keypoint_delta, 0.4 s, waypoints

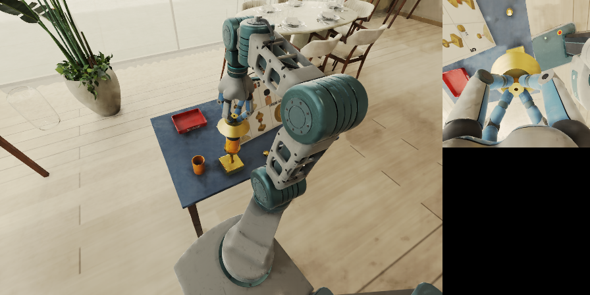R 45 431 507, 0 100 1, -54 0 -84, 21, tips 0 -20 156, 20 0 157, 0 20 157, -20 0 156. Base. Camera 743, 0 77 64, 100 0 0

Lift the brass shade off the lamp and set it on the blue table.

R471464530493500487508500511t500513494i477500487m500477486r522500488 B500500500
